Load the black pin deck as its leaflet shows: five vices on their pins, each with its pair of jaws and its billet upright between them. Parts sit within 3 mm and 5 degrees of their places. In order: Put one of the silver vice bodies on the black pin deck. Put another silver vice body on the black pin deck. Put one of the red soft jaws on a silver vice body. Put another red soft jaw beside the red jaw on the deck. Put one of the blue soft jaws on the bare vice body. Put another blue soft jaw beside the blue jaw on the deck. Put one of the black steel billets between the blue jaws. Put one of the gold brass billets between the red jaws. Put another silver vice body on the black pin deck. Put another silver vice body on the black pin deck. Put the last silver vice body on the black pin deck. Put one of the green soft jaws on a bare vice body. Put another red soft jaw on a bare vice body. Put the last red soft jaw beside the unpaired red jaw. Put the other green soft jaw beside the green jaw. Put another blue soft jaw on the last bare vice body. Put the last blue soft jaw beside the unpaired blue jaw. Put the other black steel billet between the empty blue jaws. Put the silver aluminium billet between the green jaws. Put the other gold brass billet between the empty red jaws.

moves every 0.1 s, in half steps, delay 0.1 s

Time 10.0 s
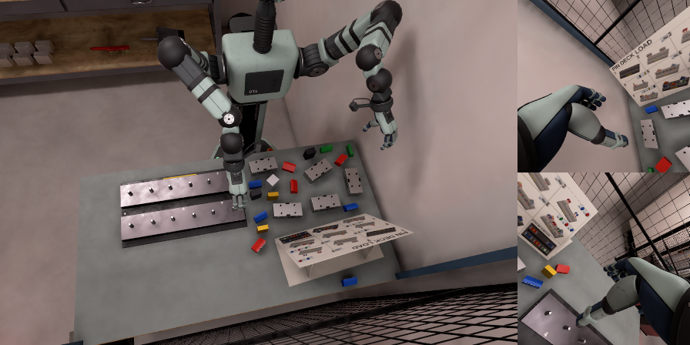C566 R499739335500600500519500402081t513490603i518589604m503590605r489590602e450661406 L609713375500600501433499574070t513502605i518419606m503420605r490419602e609660457

L533606504497446499500e486506444
L531606505499450498500e482508437
L529606505500450500500e481514429
L529604504498454501500
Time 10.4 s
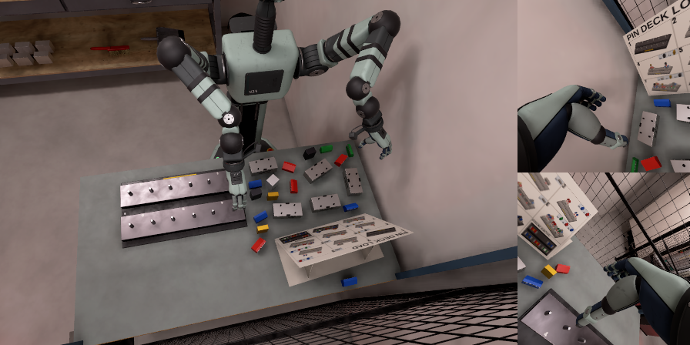C566 R499739335500600500519500402081t513490603i518589604m503590605r489590602e450661406 L616736376500600501410500543070t513502605i518419606m503420605r490419602e606661447

L527606505500456500500e488534421
L524606504500460500500e482536419
L521606503499464498500
L520608504499468498500
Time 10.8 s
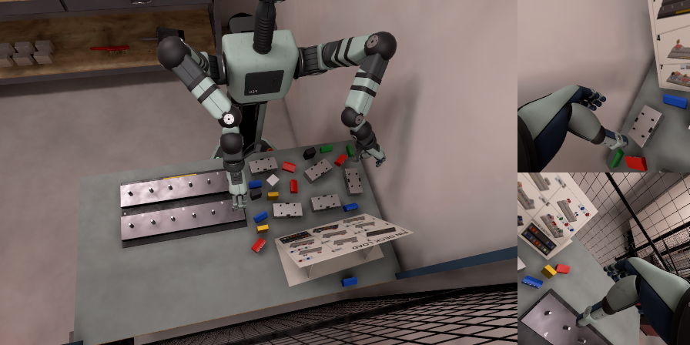C566 R499739335500600500519500402081t513490603i518589604m503590605r489590602e450661406 L622759376500600501401500513070t513502605i518419606m503420605r490419602e603667431

L517608503498472501500
L515606504498478501500
L513604503500482500500
L508588503500488500500
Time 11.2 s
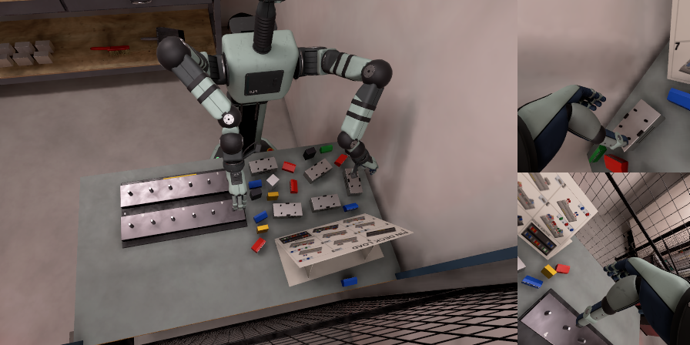C566 R499739335500600500519500402081t513490603i518589604m503590605r489590602e450661406 L626782377500600500400500494070t513502605i518419606m503420605r490419602e604680417

L502568504499494498500
L499548503
L499528503
L499510503
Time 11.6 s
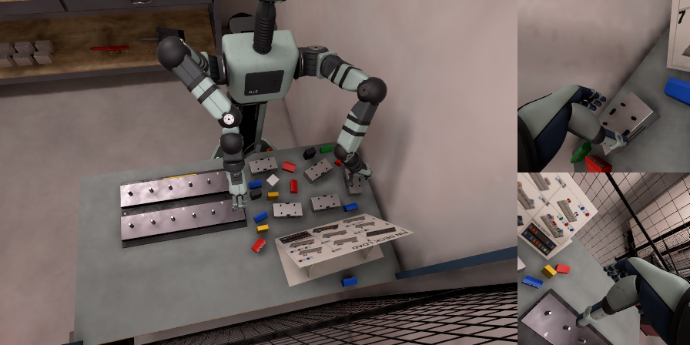C566 R499739335500600500519500402081t513490603i518589604m503590605r489590602e450661406 L626796377501600500400501490070t513502605i518419606m503420605r490419602e603693409

L499502503
hold
hold
L499502507
L501510511
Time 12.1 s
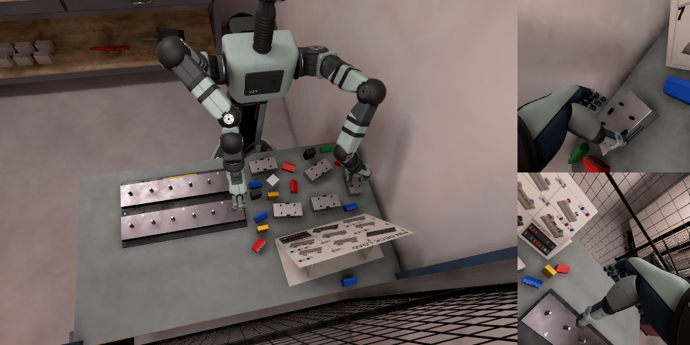C566 R499739335500600500519500402081t513490603i518589604m503590605r489590602e450661406 L626796377501600500400501490070t513502605i518419606m503420605r490419602e603693409

L501524511
L501536506
L502540504
L501538502t500499500i500501500m500502500r500502500
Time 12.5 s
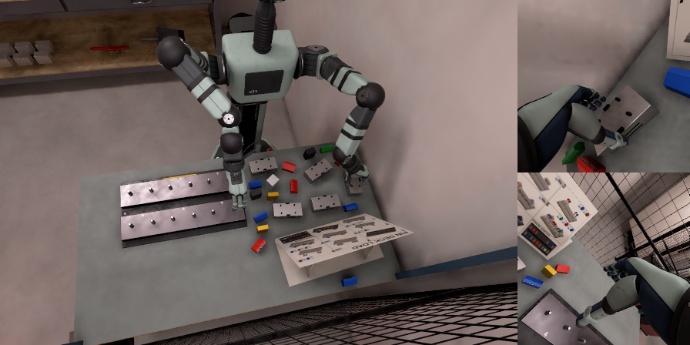C566 R499739335500600500519500402081t513490603i518589604m503590605r489590602e450661406 L627802378501600500400501490070t513502605i518419606m503420605r490419602e604696408

L498528501498500501500t500495500i500504500m500505500r500505500
L497518504t500492500i500508500m500508500r500509500
L499508503t500490500i500510500m500510500r500510500
L499502503t500489500i500511500m500511500r500511500
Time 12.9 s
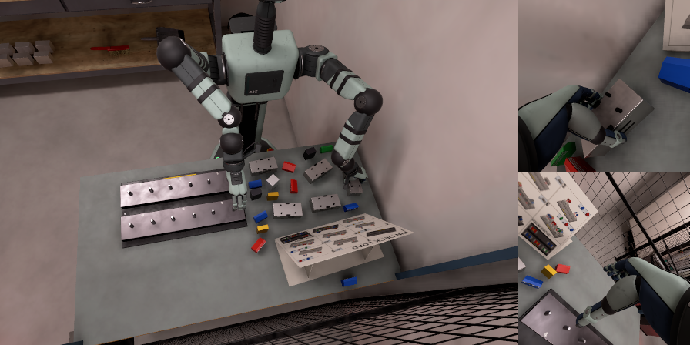C566 R499739335500600500519500402081t513490603i518589604m503590605r489590602e450661406 L627808378500600500400500490059t513497605i518425606m504426605r490426602e604701406

Lt500502500i500509500m500505500r500505500
Lt499500500i500499500m500501500r499500500
Lt501483499i500506499m500504499r500502500
Lt502465494i500514498m500508498r500503500
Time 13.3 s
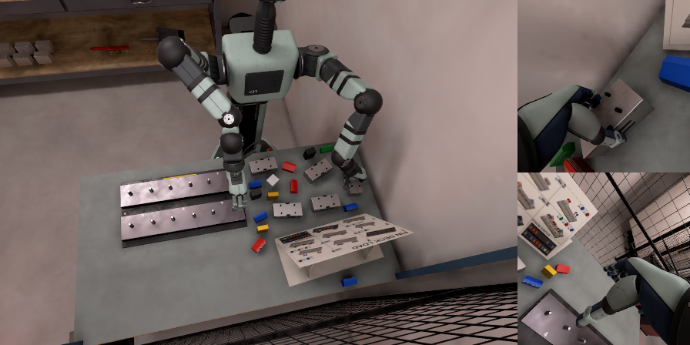C566 R499739335500600500519500402081t513490603i518589604m503590605r489590602e450661406 L627808378500600500400500490054t512497605i518431606m504431605r489431602e604702406

Lt504455487i499523495m500512497r501506499
L499496503t504457488r500507499
L501486502t504456487i499525495m500515497
L498470501500500500500
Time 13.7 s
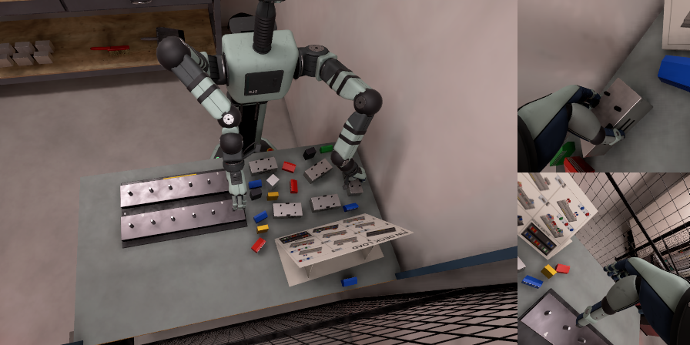C566 R499739335500600500519500402081t513490603i518589604m503590605r489590602e450661406 L627808378500600500400500491050t513493605i517431605m503431605r489431602e604702406

L488440493500504500500t502457486i500525494r501507499
L471420486500512500500t501458487e490446516
L447410470499520498500e476446510
L427420456500528500500t500460489i500524495m501514497
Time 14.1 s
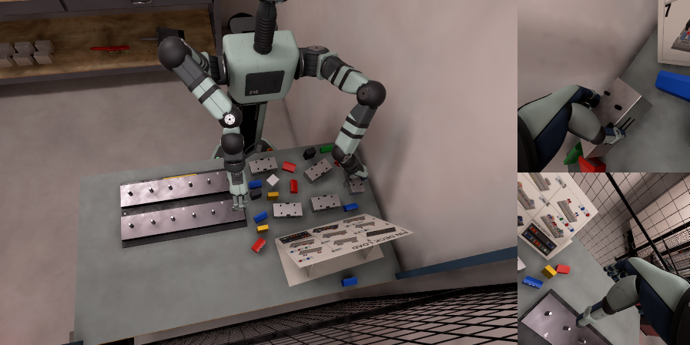C566 R499739335500600500519500402081t513490603i518589604m503590605r489590602e450661406 L623797376500600500400500496049t515493605i517431605m503431606r489431602e603694408

L412436443500534500500t500462490i500523495m501513497
L408452441500538500500t499464491i500521496r501506499
L405460440500538500500t499465491m501512497
L405462440500538500500t499466492i500520496
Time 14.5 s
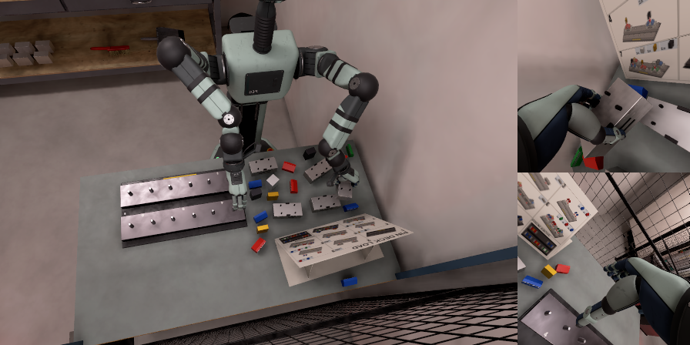C566 R499739335500600500519500402081t513490603i518589604m503590605r489590602e450660406 L603784362500600500403500524050t514493605i517431605m503431606r490431602e590684407

L405464440500538500500m500511497r500505500
L409466442498538501500
L422472451498532501500
L438482460498526501500
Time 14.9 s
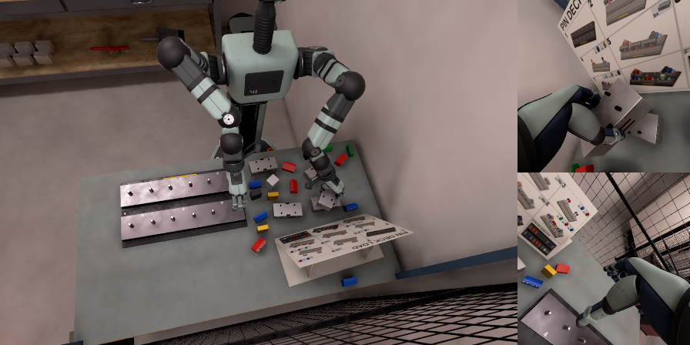C566 R499739335500600500519500402081t513490603i518589604m503590605r489590602e450660406 L586779351500600500412500547050t513494605i517431605m503431605r489431602e581683406

L462496477500516500500t500464491m501512497
L481506489500508500500
L495504498
hold
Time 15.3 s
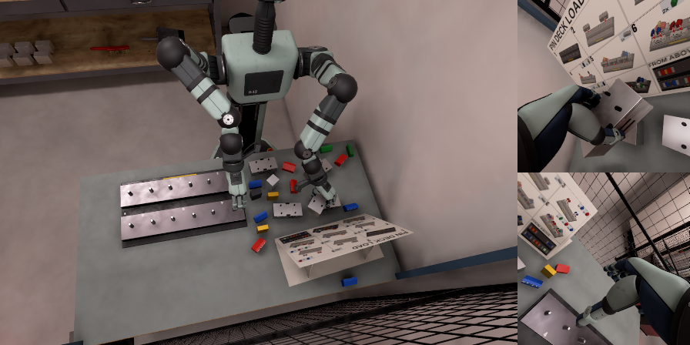C566 R499739335500600500519500402081t513490603i518589604m503590605r489590602e450660406 L579780345500600501417500556050t513494605i517431605m504431605r489431602e575684404

hold
L500494504
hold
hold
B500499497
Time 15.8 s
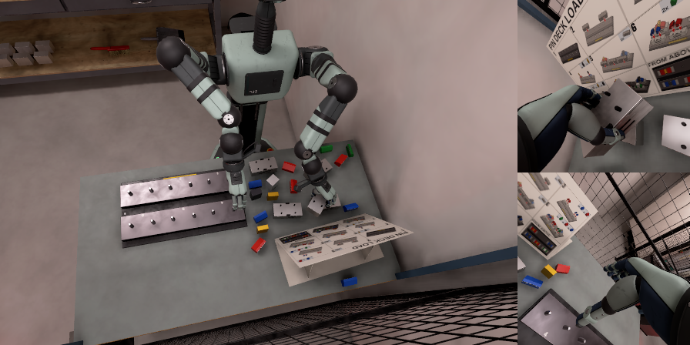C566 R499739335500600500519500402081t513490603i518589604m503590605r489590602e450660406 L579780346500600501417500556050t513494605i517431605m504431605r489431602e575684404

B501495490
B501490479
B502485466
B502480455
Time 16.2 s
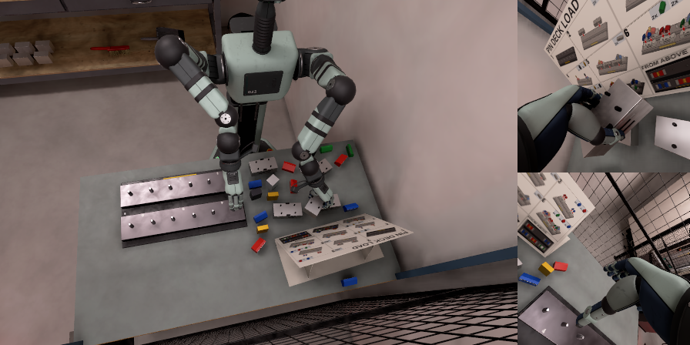C566 R494739335500600500516500401081t513490603i518589604m503590605r489590602e446660408 L574780343499600500419499558050t513494605i517431605m504431605r489431602e571684401

B503475446
B503471437
B503468430
B502466425
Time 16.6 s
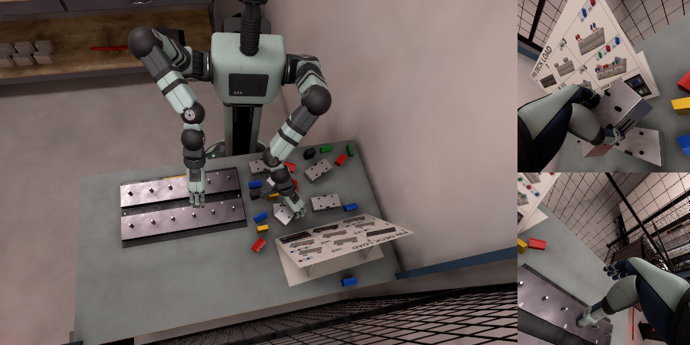C566 R462739336500600500500500400081t513490603i518589604m503590605r489590602e427660416 L543780332500600501428499570050t513494605i517431605m504431605r489431602e550684390

B502464422
B503463419
B503464420
B503465421
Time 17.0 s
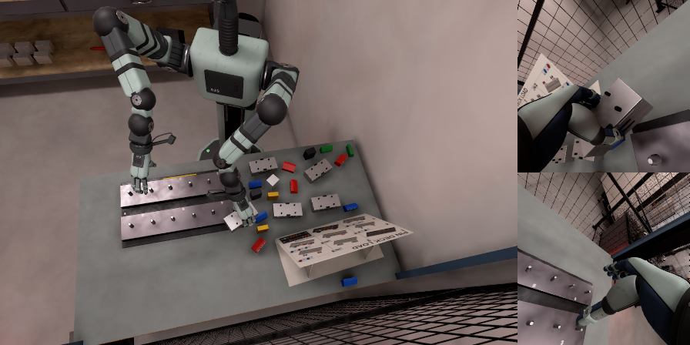C566 R417739348500600500478500402081t513490603i518589604m503590605r489590602e401660433 L495780326500600501446500584050t513494605i517431605m504431605r489431602e515684381

B502466424
B502468430
B502471437
B503475445
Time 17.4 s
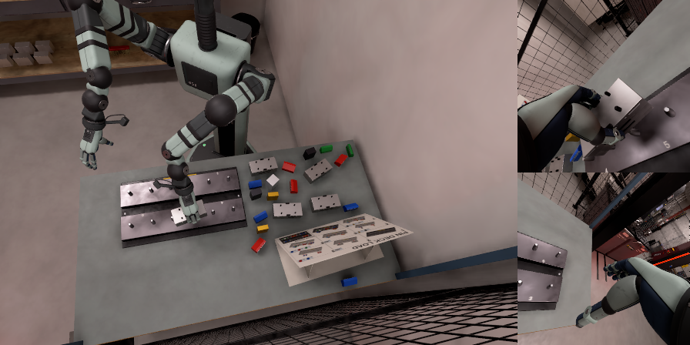C566 R377739369500600500457500410081t513490603i518589604m503590605r489590602e381660456 L448780330500600501466500594050t513494605i517431605m504431605r489431602e480684380

B503479454
B502484465
B501490477
B500495488
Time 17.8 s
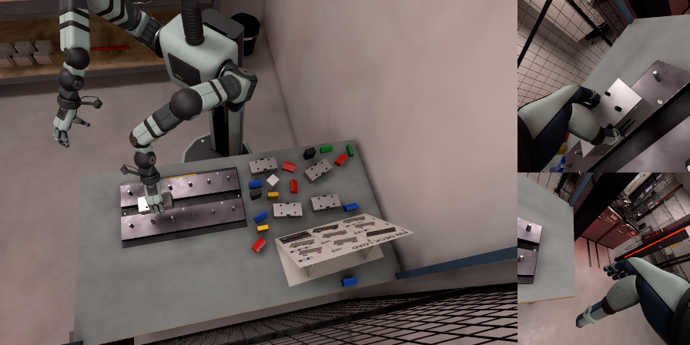C566 R355739387500600500445500417081t513490603i518589604m503590605r489590602e371660471 L419780339501600500479500598050t513494605i517431605m504431605r489431602e458684382

hold
hold
hold
hold
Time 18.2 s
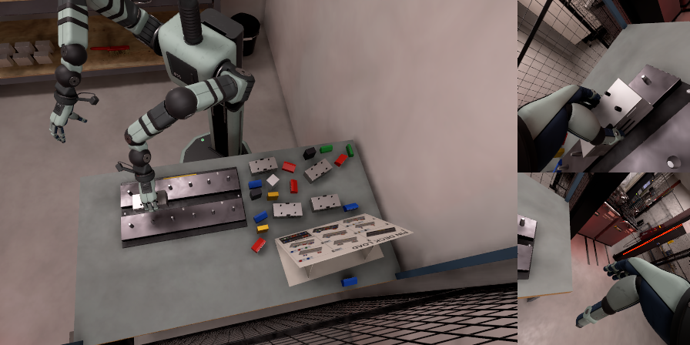C566 R353739389500600500443500418081t513490603i518589604m503590605r489590602e370660474 L416780340500600500481500598050t513494605i517431605m504431605r489431602e456684383

hold
hold
hold
hold
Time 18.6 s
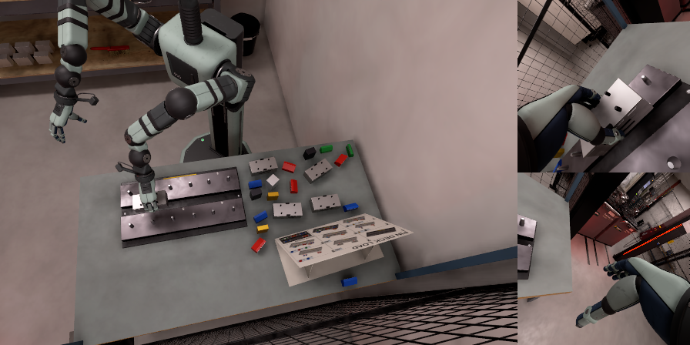C566 R352739389500600500443500418081t513490603i518589604m503590605r489590602e369660474 L416780340500600500481500598050t513494605i517431605m504431605r489431602e455684383

L502488499
L496484493
L484490477
L475500463
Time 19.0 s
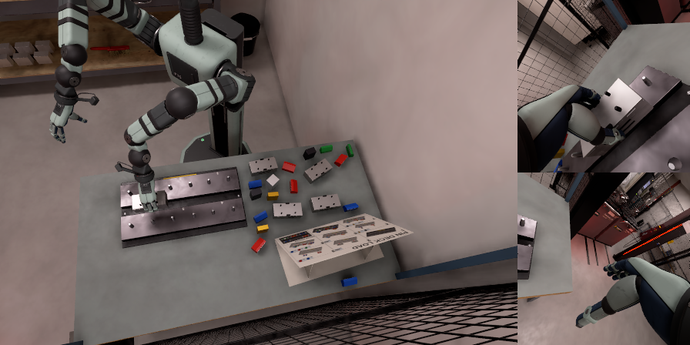C566 R353739389500600500443500418081t513490603i518589604m503590605r489590602e369660474 L416779339500600500481500598050t513494605i517431605m504431605r489431602e455684383

L468508449
L464512444
L469514451498498501500
L476514465
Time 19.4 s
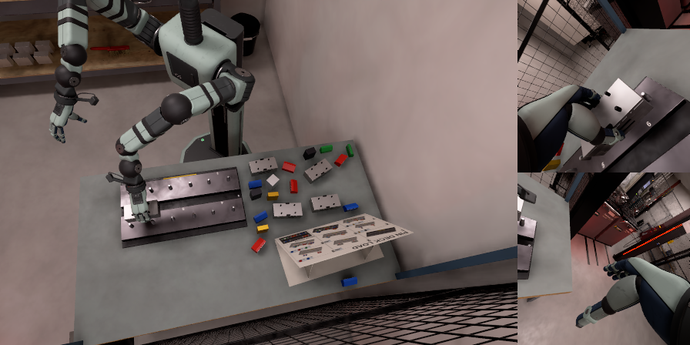C566 R352739389500600500443500418081t513490603i518589604m503590605r489590602e369660474 L409782329501600501481499598050t513494605i517431605m504431605r489431602e450692383

L488512481
L497508495
L503502501
hold
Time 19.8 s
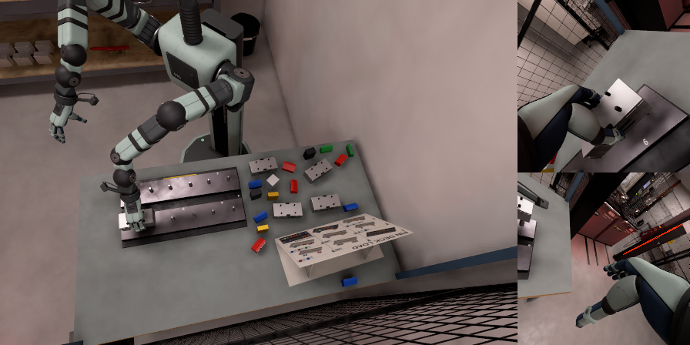C566 R352739389500600500443500418081t513490603i518589604m503590605r489590602e369660474 L405786323500600500481500598050t513494605i517431605m504431605r489431602e446699382

hold
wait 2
L504492503
hold
L504490503
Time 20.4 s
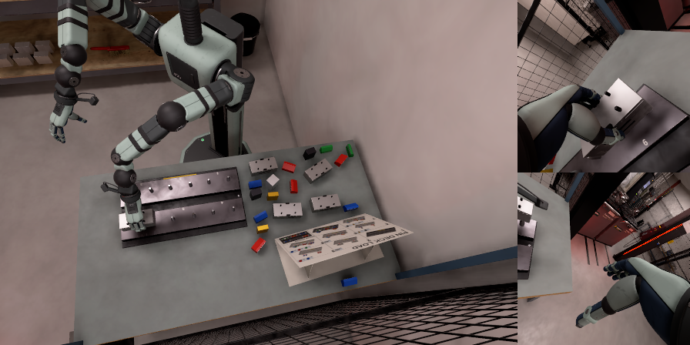C566 R352739389500600500443500418081t513490603i518589604m503590605r489590602e369660474 L405786323500600500481500598050t513494605i517431605m504431605r489431602e446699382

hold
hold
L504494503
L504496503
L504500504
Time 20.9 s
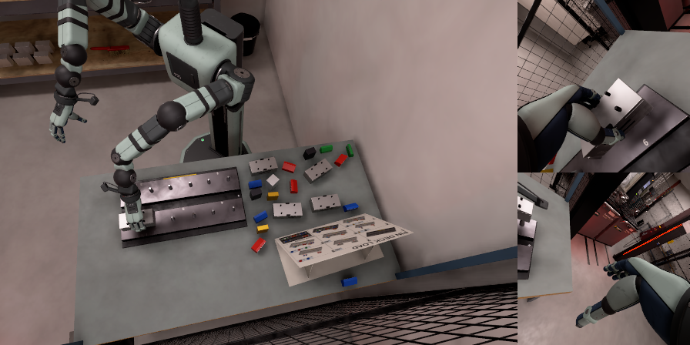C566 R352739389500600500443500418081t513490603i518589604m503590605r489590602e369660474 L405786323500600500481500598050t513494605i517431605m504431605r489431602e447699382

L504506504501502502500
L504512504
L504516503499502503500
L504520503
